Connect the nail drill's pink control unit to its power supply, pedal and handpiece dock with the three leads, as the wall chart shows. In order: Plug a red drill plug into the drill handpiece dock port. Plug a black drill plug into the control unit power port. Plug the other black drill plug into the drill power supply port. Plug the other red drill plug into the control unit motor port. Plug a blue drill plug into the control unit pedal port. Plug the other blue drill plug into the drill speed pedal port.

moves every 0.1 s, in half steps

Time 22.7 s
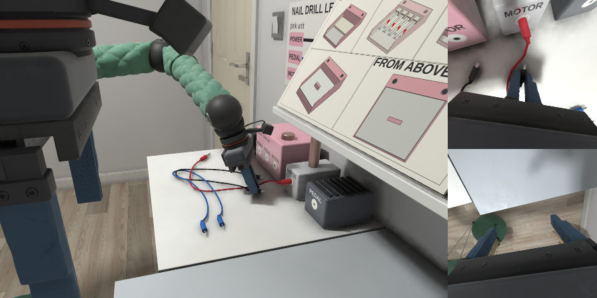C522 R474537296500600500526500403110e375537239 L518600428536593491476500403011e441524544

L478440502
L486440527500492500500
L491450556500484500500
L492470588500474500500
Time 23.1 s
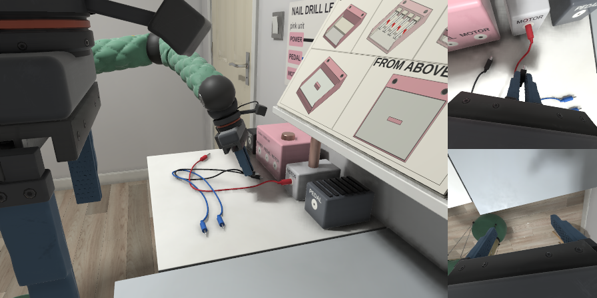C522 R474537296500600501526500403110e375537239 L515588434537593494482500402011e437517549

L489490607501468502500
L490500613501466502500
L491500615500466500500e465498558
L491500615500466500500e464498556
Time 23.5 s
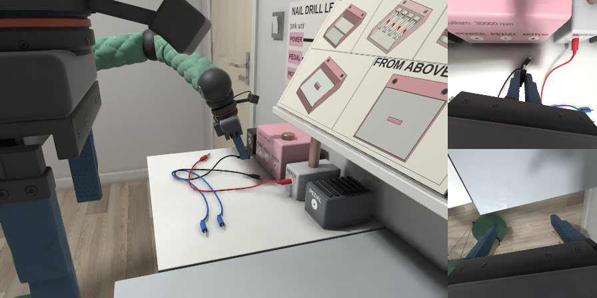C522 R474537296500600500526500403110e375537239 L513588457537593503507500400011e429516563

L493500606500468500500e467500547
L501508588500474500500
L510518568501480502500
L518522538
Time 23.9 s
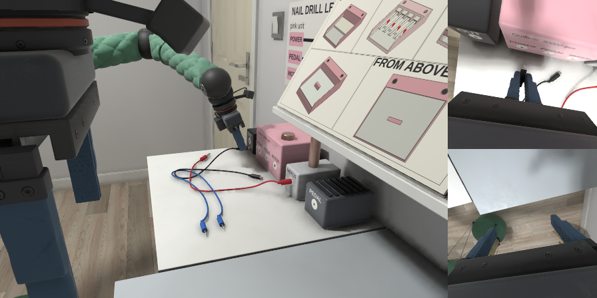C522 R474537296500600500526500403110e375537239 L513590476535593510526500403011e422516573

L524522516
L523512507
L518502508
L508496505
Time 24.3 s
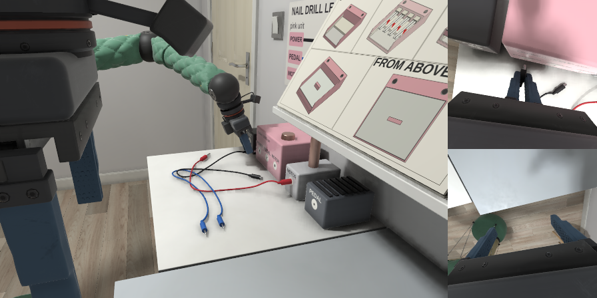C522 R474537296500600500526500403110e375537239 L518594479535593510527501404011e423519572

hold
hold
L498496501
hold
L504498502
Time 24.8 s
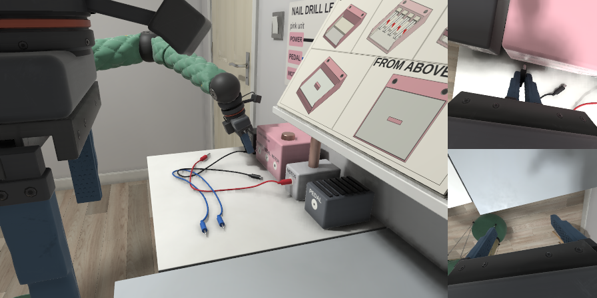C522 R474537296500600500526500403110e375537239 L518593479535593510527501404011e423519572

L508498505
L508498505
L508496505
L509496504
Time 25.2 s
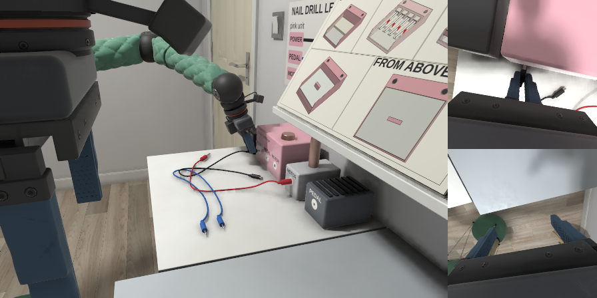C522 R474537296500600500526500403110e375537239 L520594480535593510527501404011e423519572

L509496504
L509496504
L512496505
L512496505
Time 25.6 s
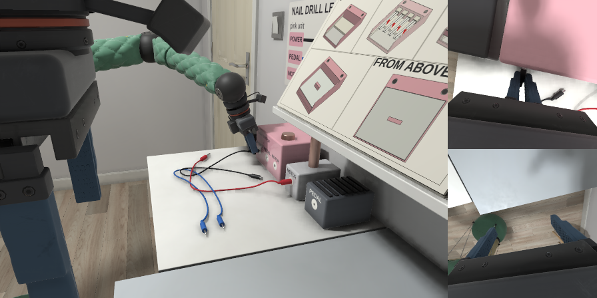C522 R474537296500600500526500403110e375537239 L522594480534594510527501404011e424519571

L512496505500500496500
L509496504
L509496504
L512496505
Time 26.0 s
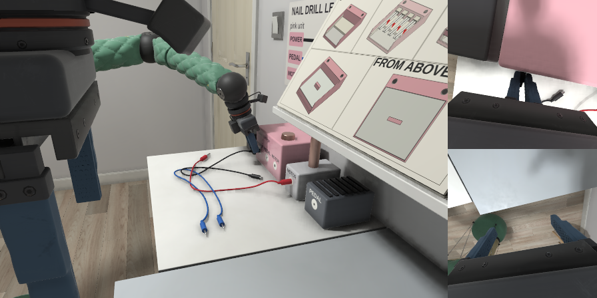C522 R474537296500600500526500403110e375537239 L523594480534594510527501404011e424520570

L498498501500500500500
L498498501501500497500
hold
hold
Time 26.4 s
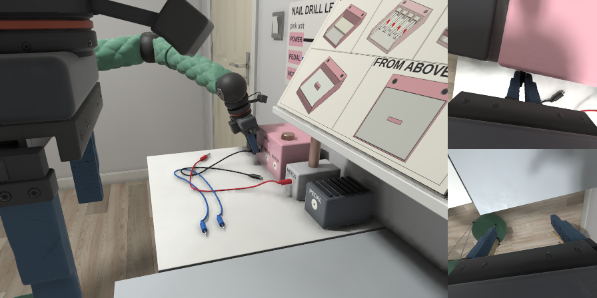C522 R474537296500600500526500403110e375537239 L523594480534593510527501404011e424519570

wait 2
L500496500499500498500
hold
L498496501
L498496501501500497500
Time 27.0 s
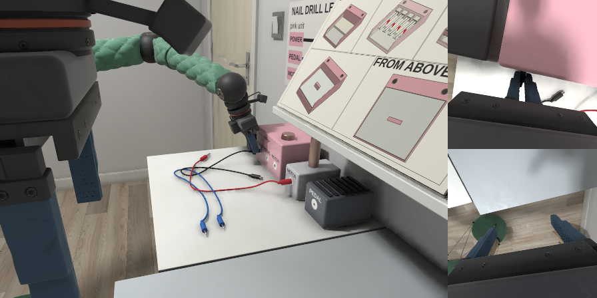C522 R474537296500600500526500403110e375537239 L523594480535593510527501404011e424519571

hold
hold
L498496501499500498525
hold
hold
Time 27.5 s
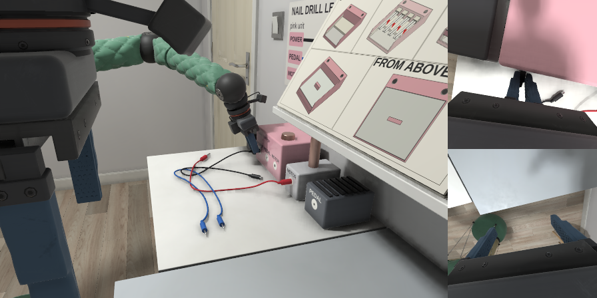C522 R474537296500600500526500403110e375537239 L523594480535593510527500404021e424519571

hold
L496494500
L489478497
L484458493500502500510
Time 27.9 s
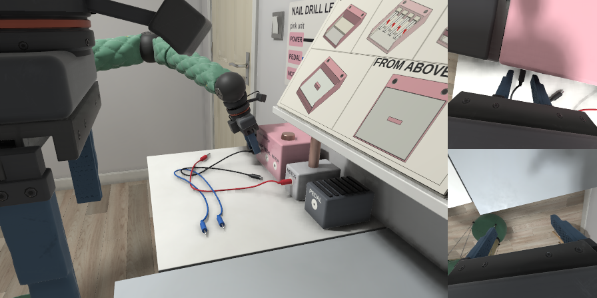C522 R474537296500600500526500403110e375537239 L522592480536593510527500404036e424519571

L482448478501514497500
L485452460502530492500
L493472441501546486500
L503490431499556482500
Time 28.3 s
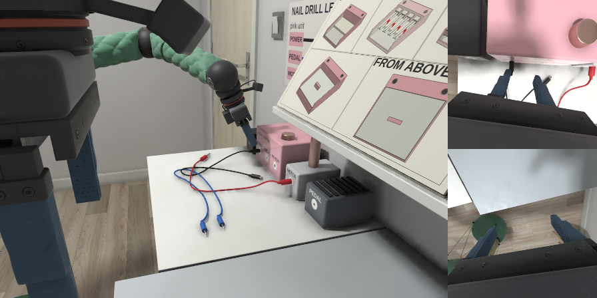C522 R474537296500600500526500403110e375537239 L520583471542591503507500400046e423515571

L505498425499560482500
L501500423497562483500
L498508434495552484500e513530487
L498518450495540487500e512528488
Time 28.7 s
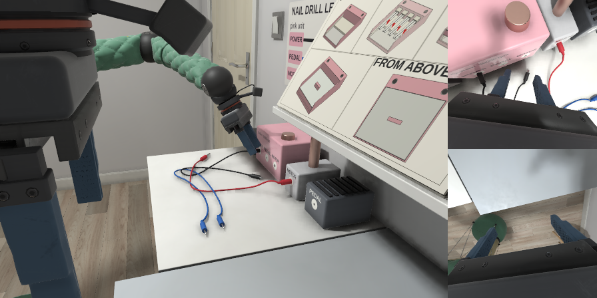C522 R474537296500600500526500403110e375537239 L521585456550585482465501406046e424519570

L499524470496524493500e509530492
L498524492e508524493
L498512501e506514494
hold
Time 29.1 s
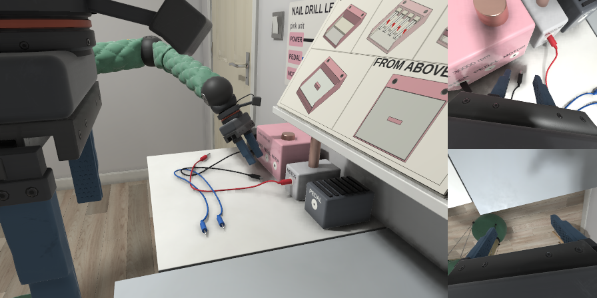C522 R474537296500600500526500403110e375537239 L521590452550583475455500411046e425523570

hold
L497518502500498500483
L497536502
L497544502
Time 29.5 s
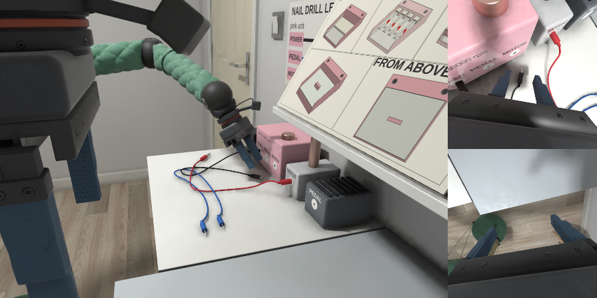C522 R474537296500600500526500403110e375537239 L521594452550583476456500410036e425525570

L498536501
L498524501
L496516500
L498510501
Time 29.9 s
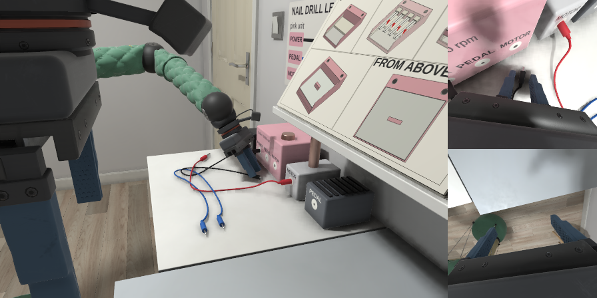C522 R474537296500600500526500403110e375537239 L521600452550583476456500410029e426529570

L499506503
L499502503
hold
L498498501500500500471
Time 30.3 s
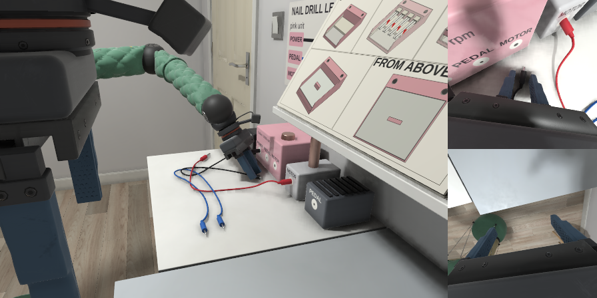C522 R474537296500600500526500403110e375537239 L521602452550583476456500410029e426530569

hold
hold
hold
hold
hold
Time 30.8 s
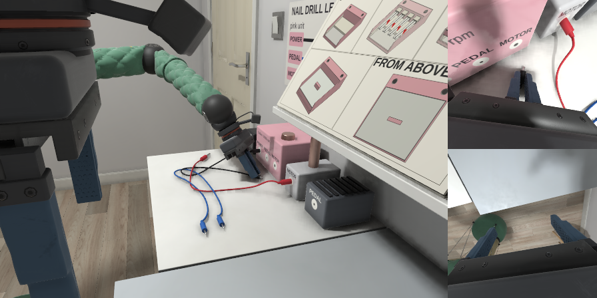C522 R474537296500600500526500403110e375537239 L521602452550583476456500410011e426530569

L497474502
L496450505500498500500
L491438517500492500500
L487442533500484500500
